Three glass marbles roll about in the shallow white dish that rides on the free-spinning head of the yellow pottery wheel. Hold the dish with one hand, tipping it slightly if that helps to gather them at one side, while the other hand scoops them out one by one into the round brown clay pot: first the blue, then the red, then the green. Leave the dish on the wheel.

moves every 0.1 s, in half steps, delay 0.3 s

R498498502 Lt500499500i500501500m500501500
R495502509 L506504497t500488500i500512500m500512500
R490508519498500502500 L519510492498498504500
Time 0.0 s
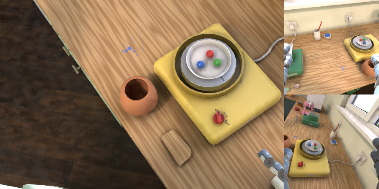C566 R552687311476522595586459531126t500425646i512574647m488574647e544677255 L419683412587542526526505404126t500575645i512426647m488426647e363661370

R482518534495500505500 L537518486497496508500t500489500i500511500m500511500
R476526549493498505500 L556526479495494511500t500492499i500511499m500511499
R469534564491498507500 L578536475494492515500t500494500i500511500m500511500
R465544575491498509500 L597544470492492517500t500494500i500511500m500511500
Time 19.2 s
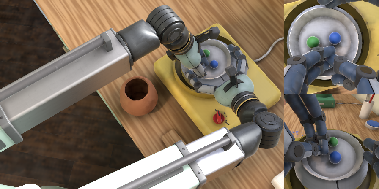C566 R522747380464540584590493542103t500439645i512559647m488560646e525716315 L515751378532594507527498404000t500499642i512498645m488498645e475690359

hold
hold
hold
hold
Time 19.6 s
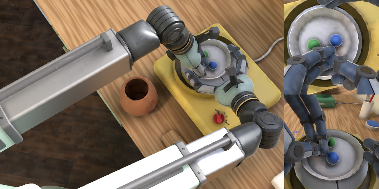C566 R522747380464540584590493542103t500439645i512559647m488560646e525716315 L515751378532594507527498404000t500499642i512498645m488498645e475690359

hold
hold
hold
hold
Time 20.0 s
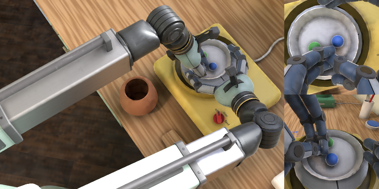C566 R522747380464540584590493542103t500439645i512559647m488560646e525716315 L515751378532594507527498404000t500499642i512498645m488498645e475690359

hold
L498482500
L498462500
L498448502
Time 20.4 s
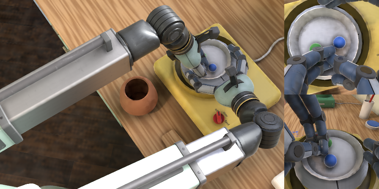C566 R522747380464540584590493542103t500439645i512559647m488560646e525716315 L515751378532594507527498404000t500499642i512498645m488498645e475690359

L496450502
L496466500
hold
L498490500
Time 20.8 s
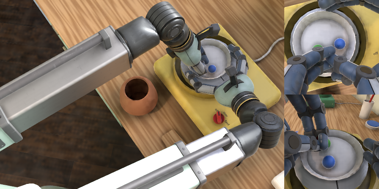C566 R522747380464540584590493542103t500439645i512559647m488560646e525716315 L515745378532594507527498404000t500499642i512498645m488498645e475684359

hold
hold
hold
hold
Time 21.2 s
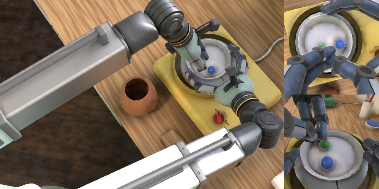C566 R522747380464540584590493542103t500439645i512559647m488560646e525716315 L515743378532594507527498404000t500499642i512498645m488498645e474682359

hold
hold
hold
hold
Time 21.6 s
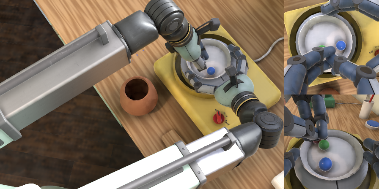C566 R522747380464540584590493542103t500439645i512559647m488560646e525716315 L515743378532594507527498404000t500499642i512498645m488498645e474682359

hold
hold
hold
hold
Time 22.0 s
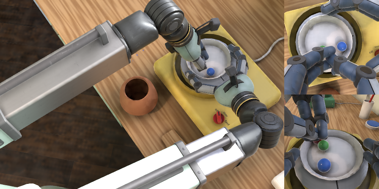C566 R522747380464540584590493542103t500439645i512559647m488560646e525716315 L515743378532594507527498404000t500499642i512498645m488498645e474682359

hold
L505500505504506500500
L509500511506512499500
L514500518510522499500
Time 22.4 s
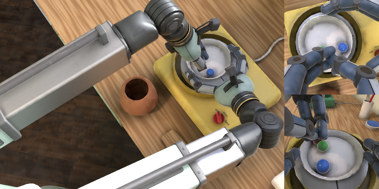C566 R522747380464540584590493542103t500439645i512559647m488560646e525716315 L515743378532594507527498404000t500499642i512498645m488498645e474682359

L517498522512528499500
L521498528516534496500
L524500529518538496500
L524500531518538496500
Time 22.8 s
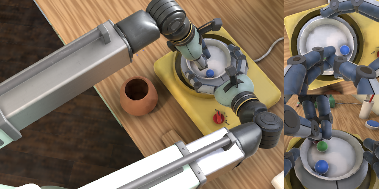C566 R522747380464540584590493542103t500439645i512559647m488560646e525716315 L517743380533594508519502402000t500499642i512498645m488498645e476683361

L522500530516538498500
L519498526514532498500
L517498522514528498500
L512498519510522499500
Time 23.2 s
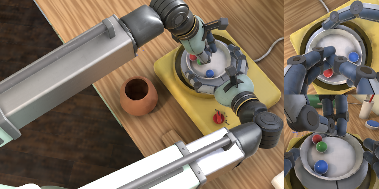C566 R522747380464540584590493542103t500439645i512559647m488560646e525716315 L521743385537592510498511401000t500499642i512498645m488498645e478684365

L508498515508518499500
hold
L501498506
hold
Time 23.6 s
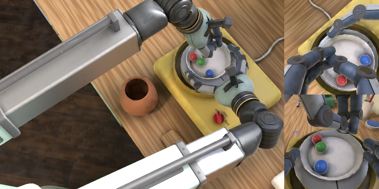C566 R522747380464540584590493542103t500439645i512559647m488560646e525716315 L525743390539592510481519404000t500499642i512498645m488498645e479684367

hold
hold
L496510500
L496522498
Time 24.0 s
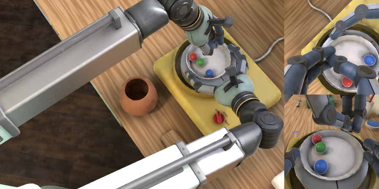C566 R522747380464540584590493542103t500439645i512559647m488560646e525716315 L525743390539591510479520404000t500499642i512498645m488498645e480684368

L496530498
L496530498
L496528498
L496524498
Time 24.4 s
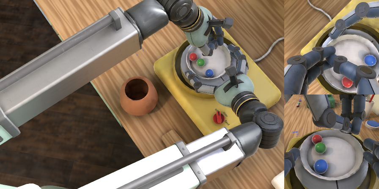C566 R522747380464540584590493542103t500439645i512559647m488560646e525716315 L525745390539591510479520404000t500499642i512498645m488498645e479687368

L498522500
L498518500
hold
L498506500
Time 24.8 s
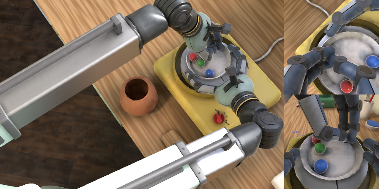C566 R522747380464540584590493542103t500439645i512559647m488560646e525716315 L524750390539591510479520404000t500499642i512498645m488498645e479691368

hold
hold
hold
hold
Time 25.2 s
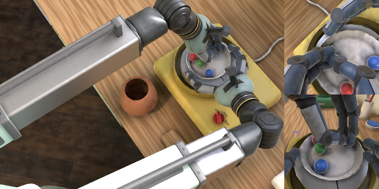C566 R522747380464540584590493542103t500439645i512559647m488560646e525716315 L525751390540591510479520404000t500499642i512498645m488499644e479692368

hold
hold
hold
hold
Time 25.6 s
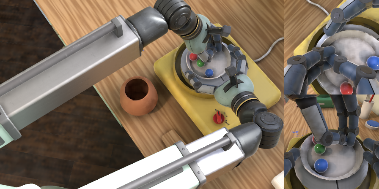C566 R522747380464540584590493542103t500439645i512559647m488560646e525716315 L525751390540591511479520404000t500499642i512498645m488499644e479692368

hold
hold
hold
hold
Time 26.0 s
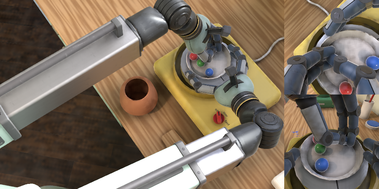C566 R522747380464540584590493542103t500439645i512559647m488560646e525716315 L525751390540591511479520404000t500499642i512498645m488499644e479692368

hold
hold
hold
L498504500
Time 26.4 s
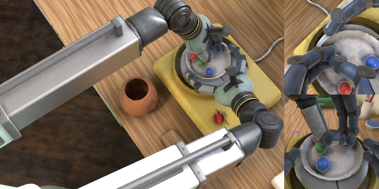C566 R522747380464540584590493542103t500439645i512559647m488560646e525716315 L525751390540591511479520404000t500499642i512498645m488499644e479692368

L498488500
L500470498
L495450489496506502500
L489440477491510505500
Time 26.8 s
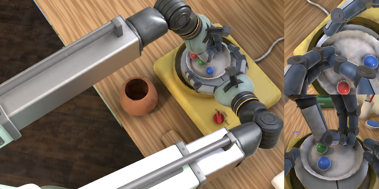C566 R522747380464540584590493542103t500439645i512559647m488560646e525716315 L525751390539591510479520404000t500499642i512498645m488499644e479691368

L482446468487514510500
L482460464485516512500
L484474466487516512500
L487484471489512509500
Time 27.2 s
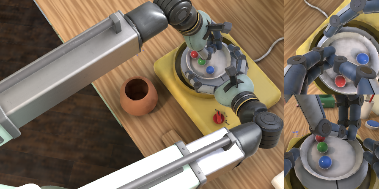C566 R522747380464540584590493542103t500439645i512559647m488560646e525716315 L523743387537593505475516405000t500499642i512498645m488499644e479684368

L490490481493508507500
hold
hold
hold
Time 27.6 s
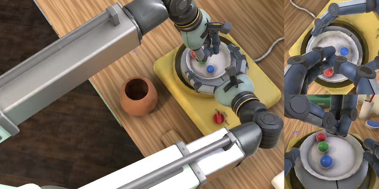C566 R522747380464540584590493542103t500439645i512559647m488560646e525716315 L521740382532595497468508406000t500499642i512498645m488499644e480680368

hold
hold
hold
hold
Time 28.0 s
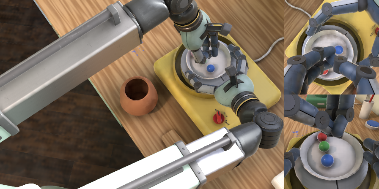C566 R522747380464540584590493542103t500439645i512559647m488560646e525716315 L521740381531595496466507406000t500499642i512498645m488499644e480680368

hold
hold
hold
hold
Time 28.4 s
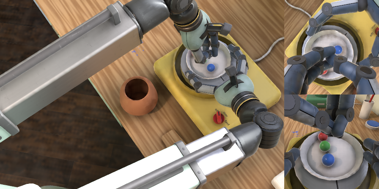C566 R522747380464540584590493542103t500439645i512559647m488560646e525716315 L521740381531595496466507406000t500499642i512498645m488499644e480680368

hold
hold
hold
hold
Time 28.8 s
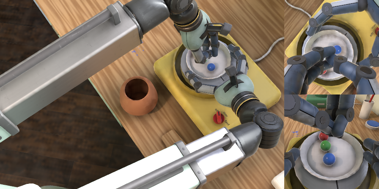C566 R522747380464540584590493542103t500439645i512559647m488560646e525716315 L521740381531595496466507406000t500499642i512498645m488499644e480680368

hold
hold
hold
hold
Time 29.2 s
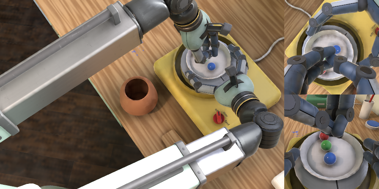C566 R522747380464540584590493542103t500439645i512559647m488560646e525716315 L521740381531595496466507406000t500499642i512498645m488499644e480680368

hold
hold
hold
hold
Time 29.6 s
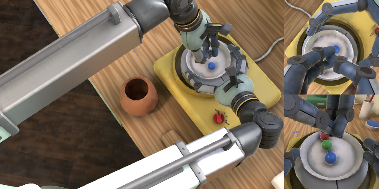C566 R522747380464540584590493542103t500439645i512559647m488560646e525716315 L521740381531595496466507406000t500499642i512498645m488499644e480680368

hold
hold
L500500502500500496500
L502500504499500494500t500485490i500512493m500512493
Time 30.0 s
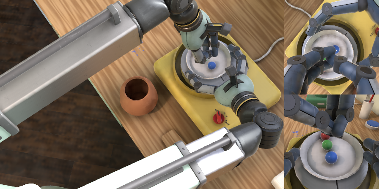C566 R522747380464540584590493542103t500439645i512559647m488560646e525716315 L521740381531595496466507406000t500499642i512498645m488499644e480680368

L503502506499500492500t500503498i500497499m500497499
L503502508499500490500t500520503i500483502m500483502
L501504508499500492500t500521503i500482502m500480502
L501502508499500492500t500521503i500482502
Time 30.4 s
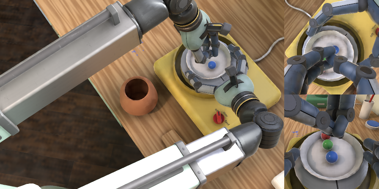C566 R522747380464540584590493542103t500439645i512559647m488560646e525716315 L521740381534594496466508406000t500500643i512497645m488497645e479680368

Lt500511501m500490501
hold
hold
hold
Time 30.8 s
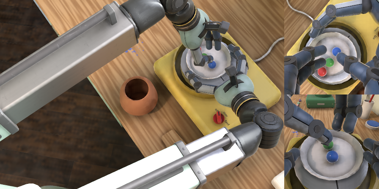C566 R522747380464540584590493542103t500439645i512559647m488560646e525716315 L522741382537593495467509406024t500521645i512480646m488480647e477682369

hold
hold
hold
hold
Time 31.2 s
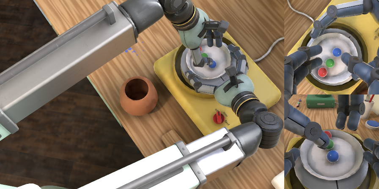C566 R522747380464540584590493542103t500439645i512559647m488560646e525716315 L522741382538592495467509406030t500524645i512477646m488477647e477682369

hold
hold
hold
hold
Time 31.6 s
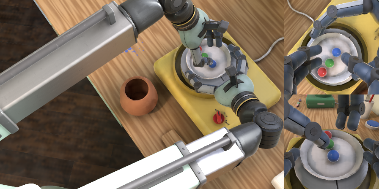C566 R522747380464540584590493542103t500439645i512559647m488560646e525716315 L522741382538592495467509406030t500524645i512477646m488477647e477682369

hold
hold
hold
hold
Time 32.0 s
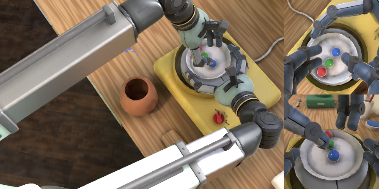C566 R522747380464540584590493542103t500439645i512559647m488560646e525716315 L522741382538592495467509406030t500524645i512477646m488477647e477682369

hold
hold
hold
hold
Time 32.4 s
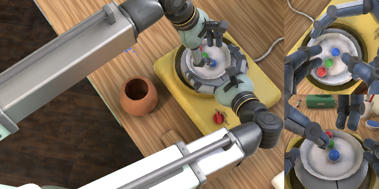C566 R522747380464540584590493542103t500439645i512559647m488560646e525716315 L522741382538592495467509406030t500524645i512477646m488477647e477682369

hold
hold
hold
hold
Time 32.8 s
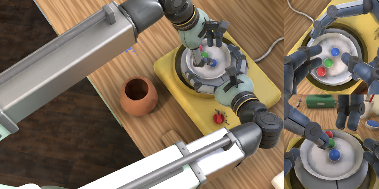C566 R522747380464540584590493542103t500439645i512559647m488560646e525716315 L522741382538592495467509406030t500524645i512477646m488477647e477682369

hold
hold
hold
hold
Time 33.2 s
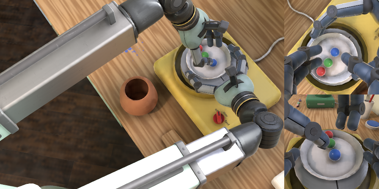C566 R522747380464540584590493542103t500439645i512559647m488560646e525716315 L522741382538592495467509406030t500524645i512477646m488477647e477682369

hold
hold
hold
hold
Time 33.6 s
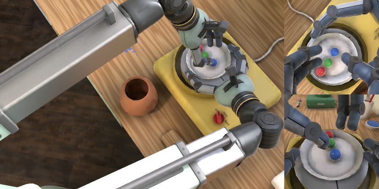C566 R522747380464540584590493542103t500439645i512559647m488560646e525716315 L522741382538592495467509406030t500524645i512477646m488477647e477682369

hold
L500512498
L501526494
L505540491
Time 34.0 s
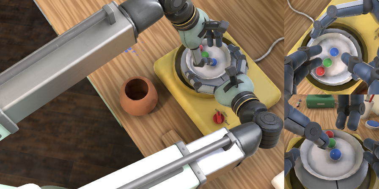C566 R522747380464540584590493542103t500439645i512559647m488560646e525716315 L522741382538592495467509406030t500524645i512477646m488477647e477682369

L509544491
L507540495
L506532497
L504518500
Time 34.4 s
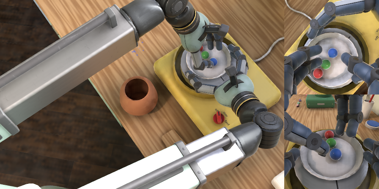C566 R522747380464540584590493542103t500439645i512559647m488560646e525716315 L523746381538592495467509406030t500524645i512477646m488477647e478686368

hold
hold
hold
hold
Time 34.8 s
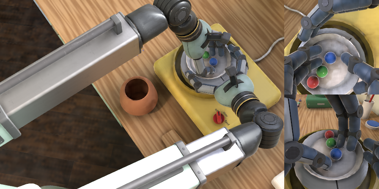C566 R522747380464540584590493542103t500439645i512559647m488560646e525716315 L524751381538592495467509406030t500524645i512477646m488477647e479690368

Lt500489500i500512500m500512500
hold
Lt500492500i500508500m500508500
Lt500494497i500504498m500506497
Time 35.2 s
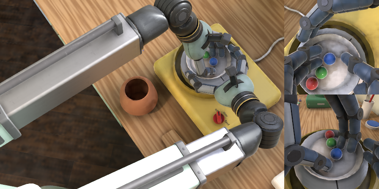C566 R522747380464540584590493542103t500439645i512559647m488560646e525716315 L524751381538592495467509406029t500524645i512477646m488477647e479690368

Lt500484492i500510495m500514493
Lt500475486i500517491m500522489
Lt500475486i500516492m500523489
Lt500476487i500511495m500527487
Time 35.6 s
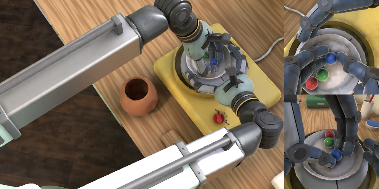C566 R522747380464540584590493542103t500439645i512559647m488560646e525716315 L524751381538592495467509406013t500516645i512488646m488484647e479690368

Lt500479489i500501501m500531486
Lt500482491i500504499m500531486
Lm500532485
hold
